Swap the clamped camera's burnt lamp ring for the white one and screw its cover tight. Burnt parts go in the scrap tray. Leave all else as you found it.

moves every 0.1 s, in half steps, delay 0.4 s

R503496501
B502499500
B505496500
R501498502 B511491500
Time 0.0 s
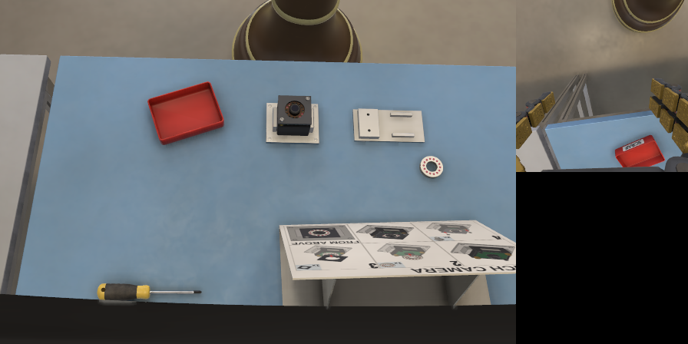C570 R444710463501600501599499486132e503564506

B517485500
B523481500
B528477500
B533473500
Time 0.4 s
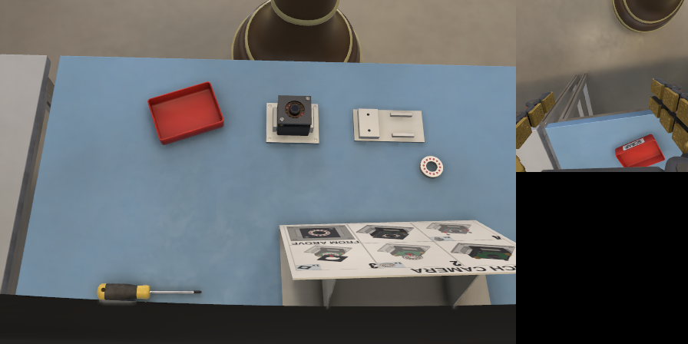C570 R443709462501600501599499486132e502564505

B537469500
B541467500
B543465501
B545463501
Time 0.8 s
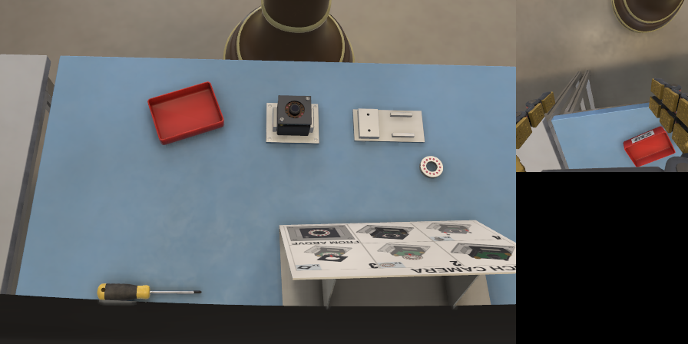C570 R433710453501600501599499486132e493564498

B546462500
B547462500
B546463500
B545463500
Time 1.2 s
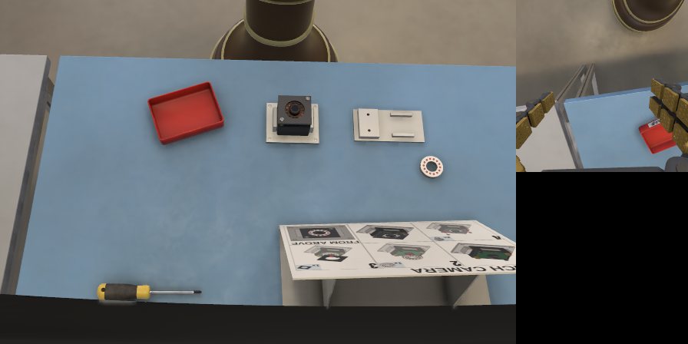C570 R418710439501600501599499486132e479564484

B543465500
B540467500
B536471500
B532474500
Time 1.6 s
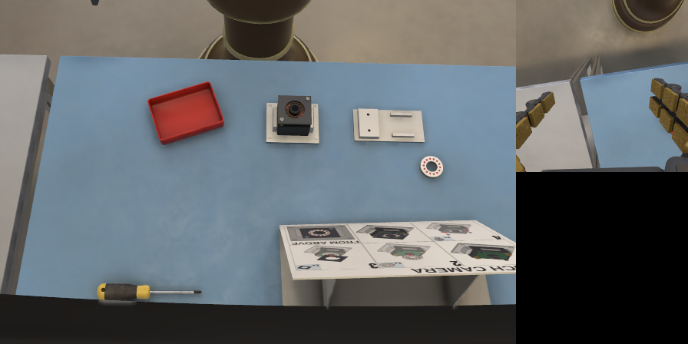C570 R400710423501600501599499486132e461564468

B527478501
B522482501
B516487500
B510492500
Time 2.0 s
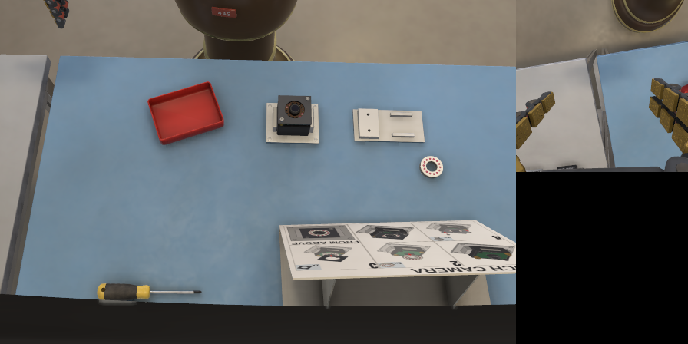C570 R385710409501600501599499486132e446564454

hold
hold
hold
hold
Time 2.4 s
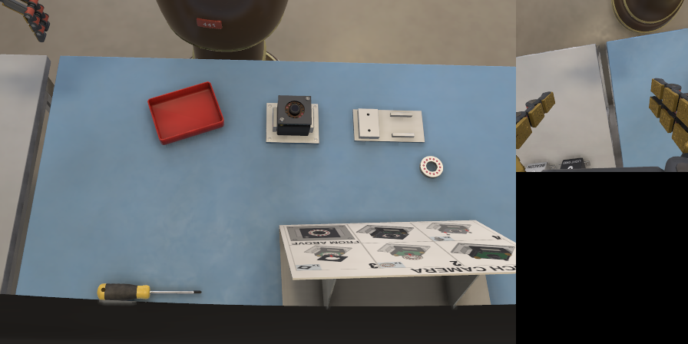C570 R378710402501600501599499486132e438564446

hold
R509502481500492500460
R521504460500482500460
R538508431498470501460
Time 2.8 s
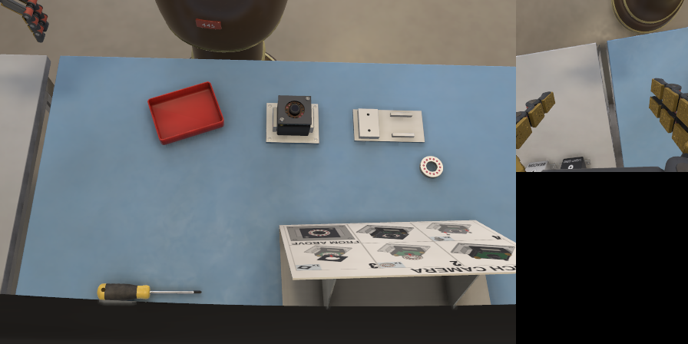C570 R378709402501600501599499487132e437564445

R548512412498464501500
R556516398500458500500
R555516391500454500460
R555516389497454499462
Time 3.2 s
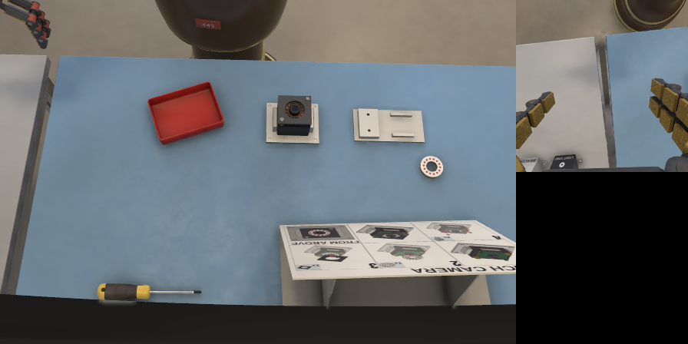C570 R380711396501600501600499494132e436565443

R555518389497454499500
R556518390497454499500
R558518389497454499500
R558516389497454499500
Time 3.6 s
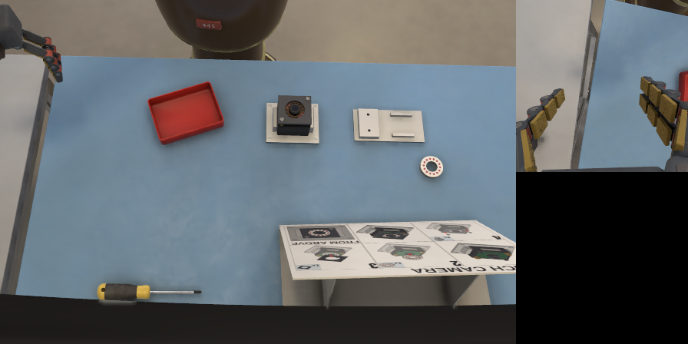C570 R390714374500600502597499524105e439569431

R557516388497452499500
R555516389497452499500
R556516390497454499500
R555516389497454499500
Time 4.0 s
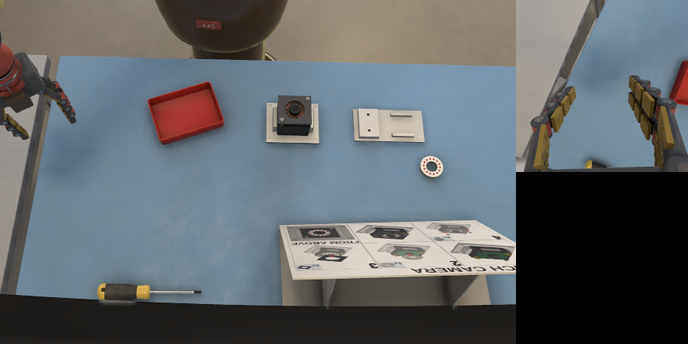C570 R402719352500600502585499553080e442575418

R555516389497454499500
R555516389497454499500
R556516390497454499500
R556516390497454499500
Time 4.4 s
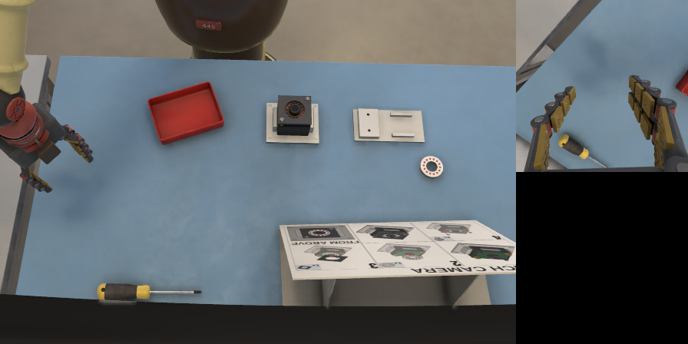C570 R413723329500600502563499578080e446584405

R554516390497454499500
R551514393497456499500
R548514404497460499500
R538512427497470499500
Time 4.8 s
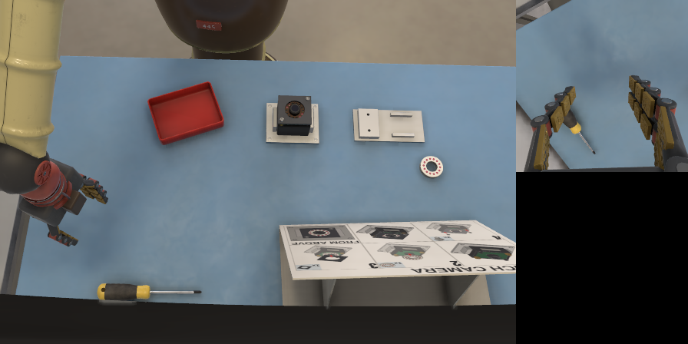C570 R424727306499600502535498594080e451596391

R524506451496478500500
R510500478
R504496495497496499500
hold
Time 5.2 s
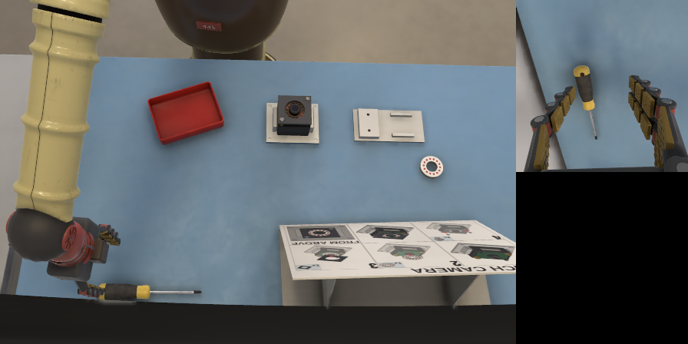C570 R434730285499600502506498600080e456613379

hold
hold
hold
R499496503
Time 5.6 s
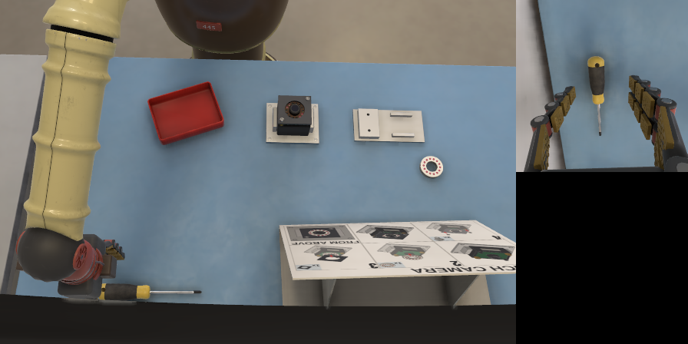C570 R437731281499600501499499600080e457619376

R498492504
hold
hold
hold
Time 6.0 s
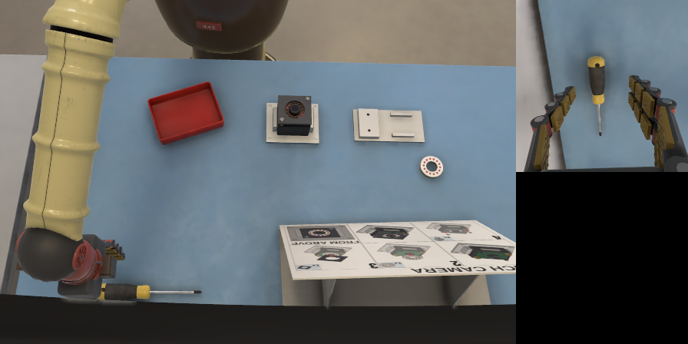C570 R437731280499600501499499600080e457619376

hold
R504512500500500500485
R510530494498500501475
R513550490
R512556488
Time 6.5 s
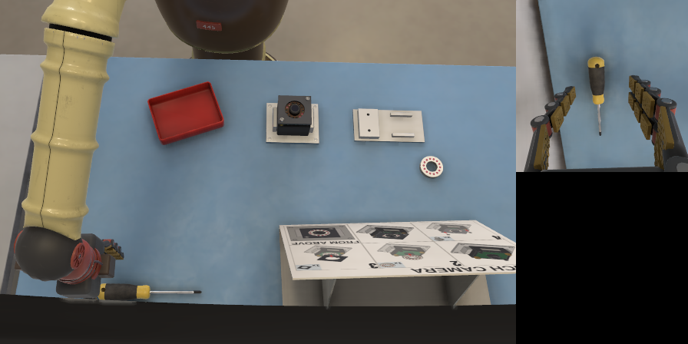C570 R436731281499600501499499600080e457619376

R507558496
R503552501
R500540504
R500532504
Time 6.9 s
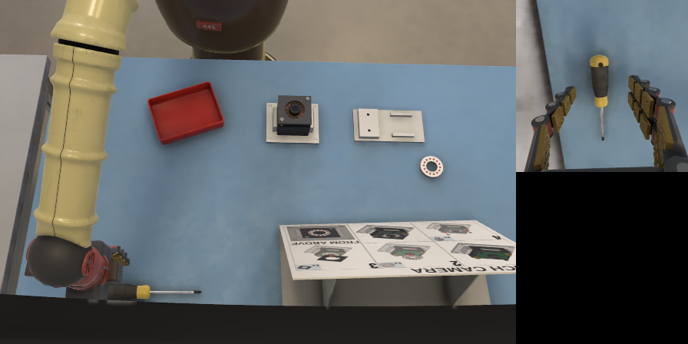C570 R438738279499600501499499600076e458623374

R500518504
hold
hold
R499494503500500500460
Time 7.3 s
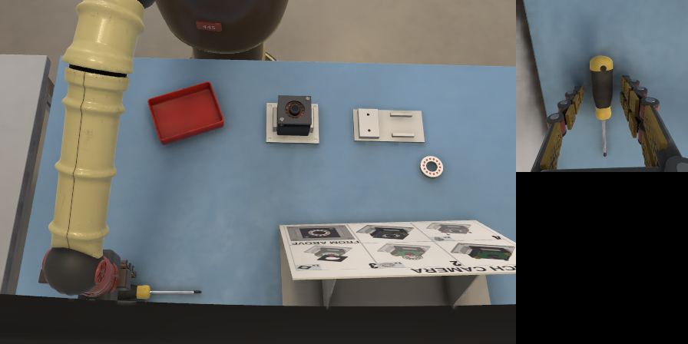C570 R439749278499600501499499600055e458632372

R499496503500500500460
R499496503500500500460
hold
hold
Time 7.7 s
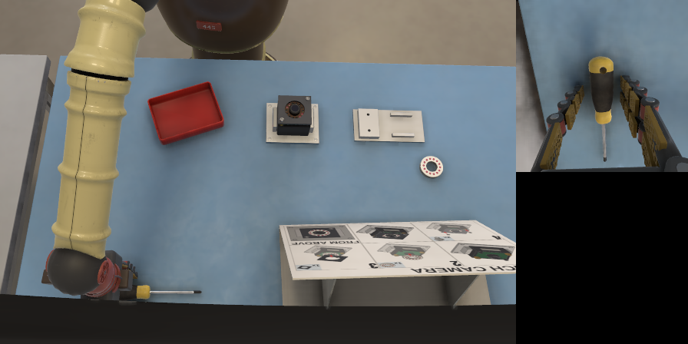C570 R439751278499600500499500600055e458633372

R500496504500500500460
R500496504500500500460
R499496503500500500460
R499496503
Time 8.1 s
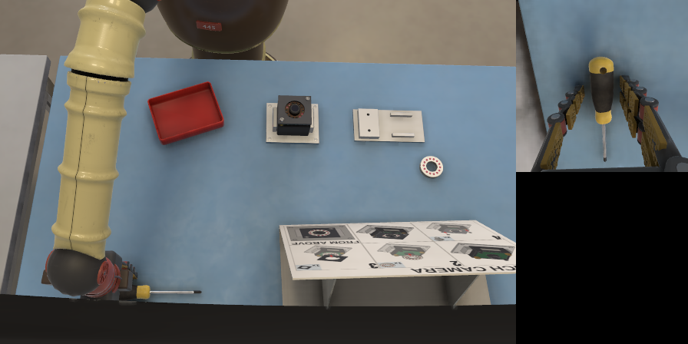C570 R439751278499600501499499600051e458634372

hold
hold
hold
R499472503
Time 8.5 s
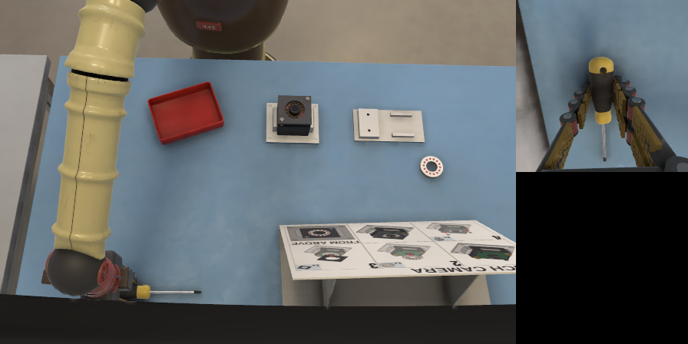C570 R439751278499600501499499600032e458634372

R500446504
R509408507499498503500
R518392515501496506500
R534382519499490514500
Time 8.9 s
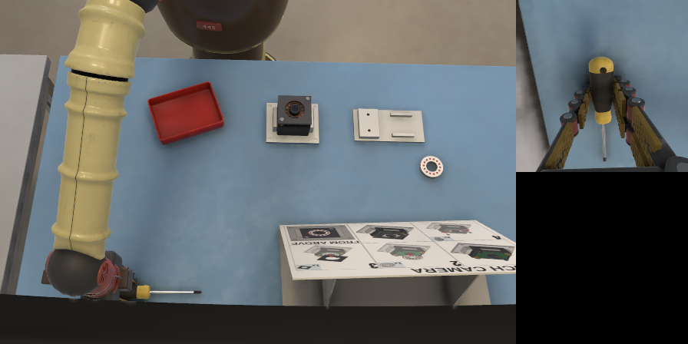C570 R439751278499600501499499600032e458634372

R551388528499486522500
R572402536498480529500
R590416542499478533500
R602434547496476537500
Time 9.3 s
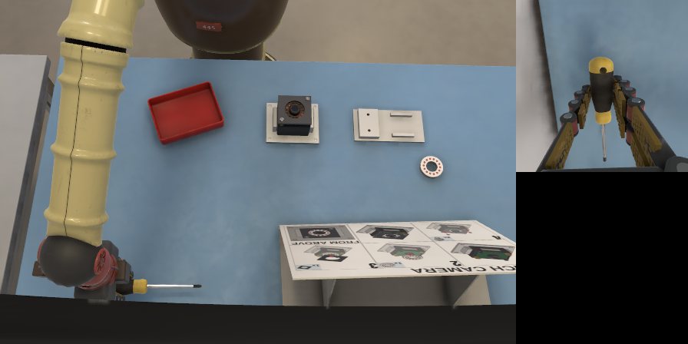C570 R441733279496600500497500600032e460622375

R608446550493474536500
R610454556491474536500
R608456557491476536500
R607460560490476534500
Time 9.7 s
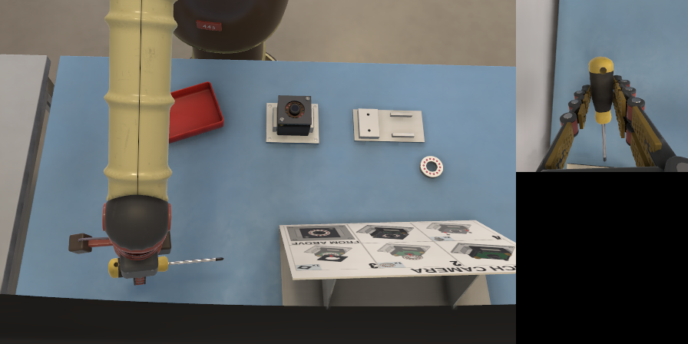C570 R456716286476597496484500599030e473600383

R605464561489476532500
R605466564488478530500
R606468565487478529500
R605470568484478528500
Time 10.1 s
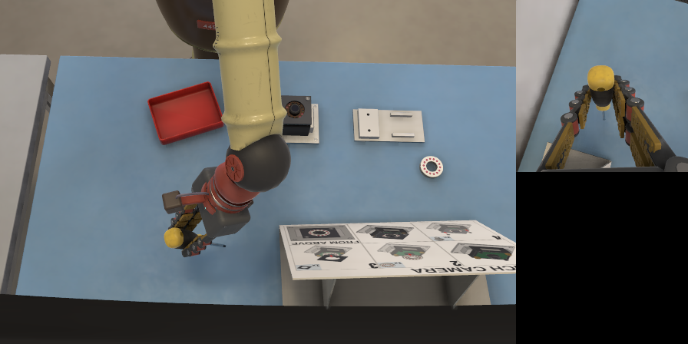C570 R478707297454587484466500594030e492587394

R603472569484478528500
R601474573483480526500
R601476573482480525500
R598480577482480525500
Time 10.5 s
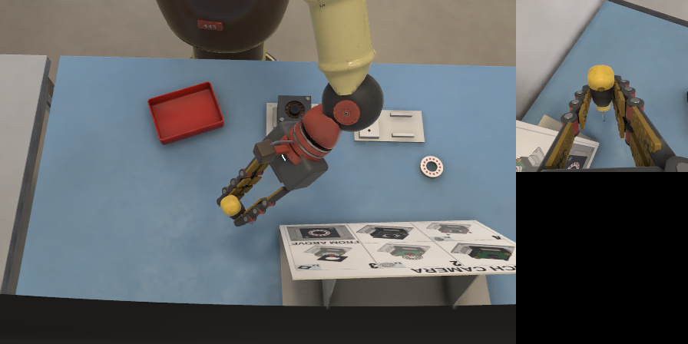C570 R500701309441574467451500587030e507581406

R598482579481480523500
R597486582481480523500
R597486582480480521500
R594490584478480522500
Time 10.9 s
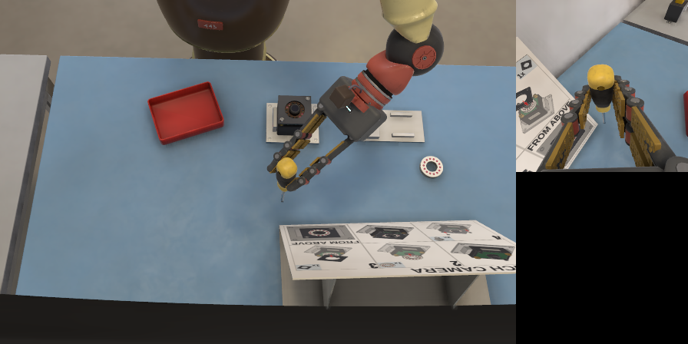C570 R521697323435557450439500579030e521580417

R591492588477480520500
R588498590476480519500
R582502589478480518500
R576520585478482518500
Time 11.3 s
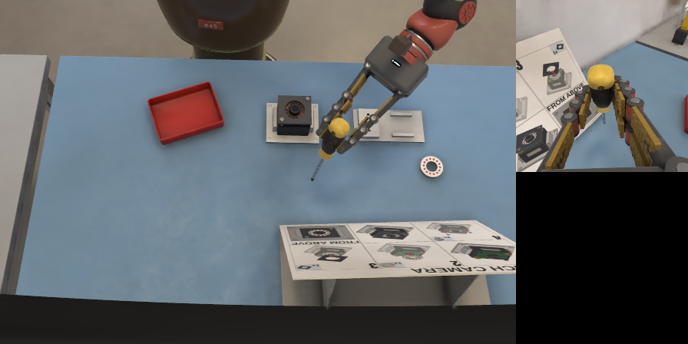C570 R541694339436539434428500569030e534582427

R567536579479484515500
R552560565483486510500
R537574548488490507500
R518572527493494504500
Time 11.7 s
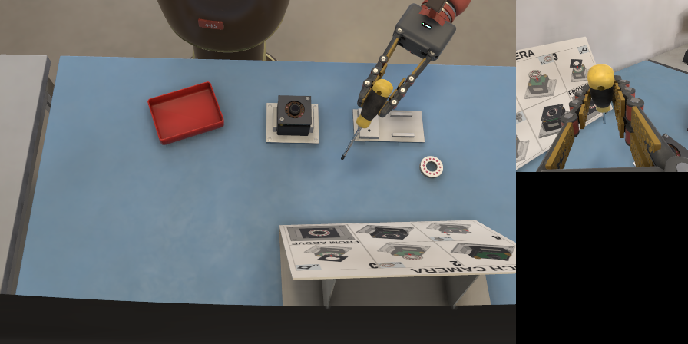C570 R559695356443519420419500558030e548589438

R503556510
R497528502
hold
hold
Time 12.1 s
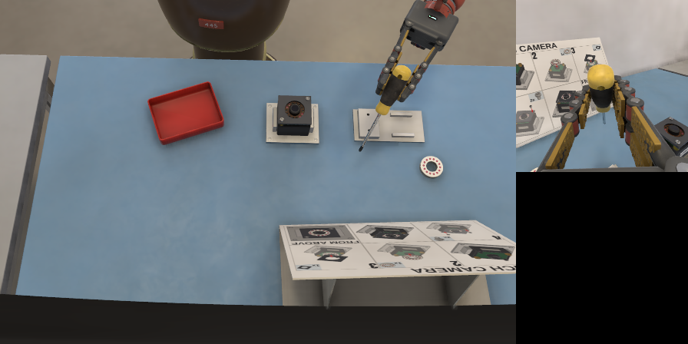C570 R570707368449505414414500551030e562604444

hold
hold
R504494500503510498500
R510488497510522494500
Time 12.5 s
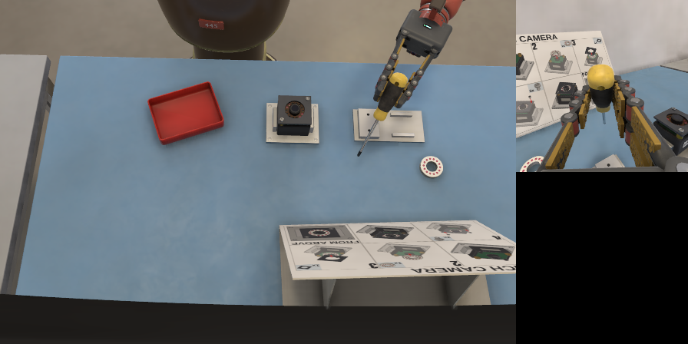C570 R570713368450505414414500551030e565611444

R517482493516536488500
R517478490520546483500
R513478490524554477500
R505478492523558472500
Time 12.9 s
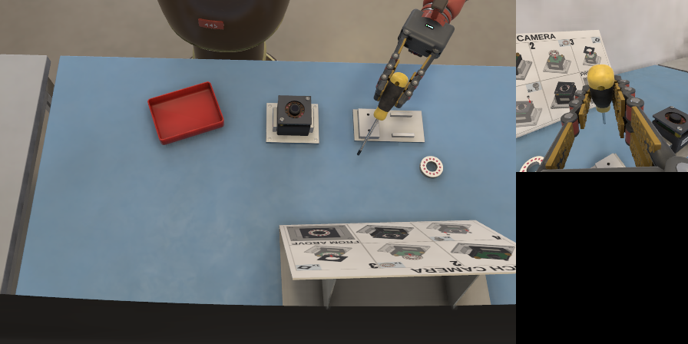C570 R571713368446507416416500554030e565611444

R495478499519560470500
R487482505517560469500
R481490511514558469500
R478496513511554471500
